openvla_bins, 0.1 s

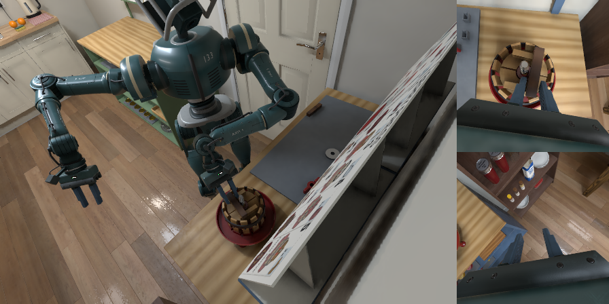R -464 170 800, 21 92 34, -98 21 4, 40. L 10 154 800, 41 85 32, -84 50 -23, 27. Base. Camera 1701, -16 -63 -76

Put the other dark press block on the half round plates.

128 128 128 128 128 128 93 127 126 127 128 128 128 78 128 128 128
